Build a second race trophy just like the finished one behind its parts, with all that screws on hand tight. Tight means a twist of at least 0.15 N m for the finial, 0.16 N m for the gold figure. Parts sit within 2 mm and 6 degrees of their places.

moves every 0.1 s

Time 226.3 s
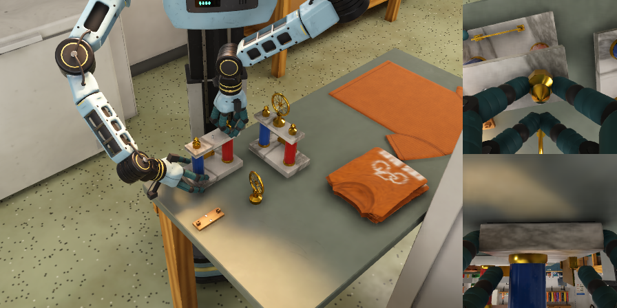C543 R468743488561562549437501578091t519448631i519555631m481542632r481459632e400656504 L497712502499600501588500547014t519516630i519485630m481495630r481505631e561615504

Rt500527499i500457496m500472495r500528495 L501499502500503500500i501530482
Rt500521500i500466499m500489498r500511498 L500499501500508500500i501530482
Rt500514501i500474501m500507502r500501500 L499499501500513500500i501530482
Rt500510501i500479501m500517503r500495500 L499499501500517500500i501530482
Rt500508501i500483502m500518502r500493500 L498499501500518500500i501530482
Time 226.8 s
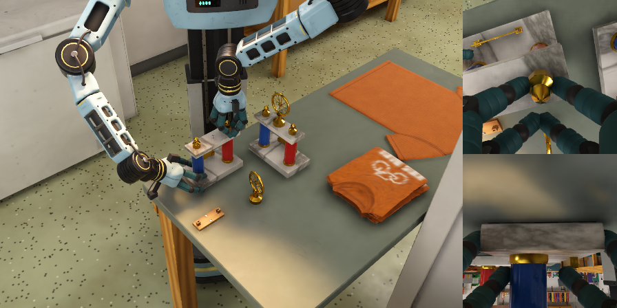C543 R468743488561562549437501578090t519449631i519555630m481528632r481465632e400656504 L496712502500600501593500536014t519516630i519485630m481495630r481505631e560615503

Rt500507501i500486502m500515501r500492500 L498499501500519500500i501530482
Rt500506501i500488502m500511500r500493500 L499499501500516500500t500490497i501518492m500517491r500482491
Rt500505501i500490502m500508500r500494500 L500498501500511500500t500499499i500502499m500502499r500498499
Rt500506501i500488502m500504500r500497500 Lt500502500i500498500m500498500r500502500
Rt500510501i500481502m500495500r500505500 L501499501t500504500i500496500m500496500r500504500
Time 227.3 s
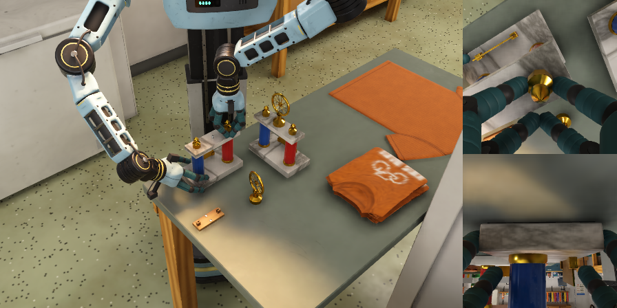C543 R468743488561562549437501578092t519447631i519555631m481544632r481456632e400656504 L496712502500600501598500517018t519517630i519483630m481493631r481507631e559615503

Rt500517500i500471500m500484499r500516499 Lt500509500i500491500m500487499r500513499
Rt500526499i500459497m500472496r500528496 Lt500509501i500490500m500484500r500516500
Rt500524500i500462498m500478497r500521497 Lt500504501i500494500
Rt500518500i500470500m500496499r500506499 Lt500499500i500500501r500508500
Rt500512501i500477501m500512502r500498500 L500499504500499500500t500498500
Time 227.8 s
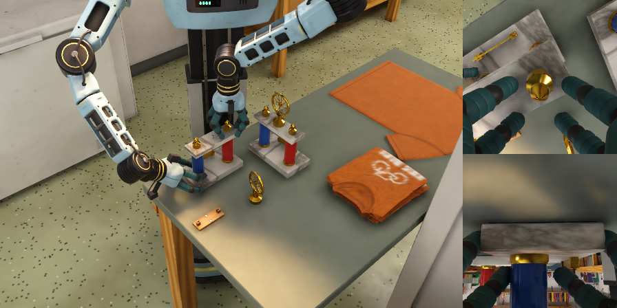C543 R468743488561562549437500578090t519449631i519556630m481521630r481467632e400656504 L496712501500600501599500517035t519525631i519474631m481478631r481522631e559615503

Rt500509501i500481502m500518502r500494500 L499498509499496500500i500502500
Rt500508501i500484502m500517501r500492500 L499497513499491500500m500499500
Rt500506501i500487502m500513500r500493500 L498497515500485500500
Rt500505501i500489502m500509500r500493500 L499498513500473500500
Ri500490502m500507500r500494500 L500498509500457500500
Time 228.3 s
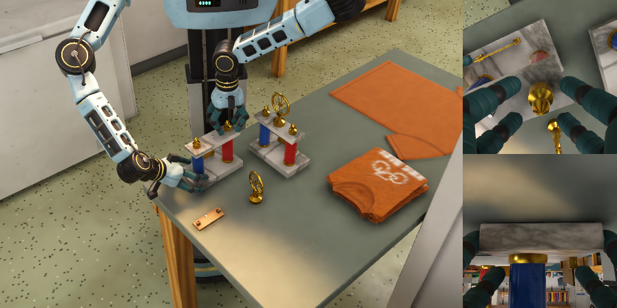C543 R468743488561562549437501578091t519447631i519555630m481542632r481458632e400656504 L495711506500600501595500532031t519524631i519476631m481476631r481524631e558615503

Rt500506501i500489502m500503500r500497500 L500499505500443500500
Rt500511501i500482501m500495500r500505500 L501499503500434501500
Rt500517500i500471500m500483499r500517499 L501500501500430501500e503505500
Rt500525499i500460497m500472496r500528496e501501500 L501500501500429500500
Rt500522500i500464499m500481498r500519498 L501500501500429500500
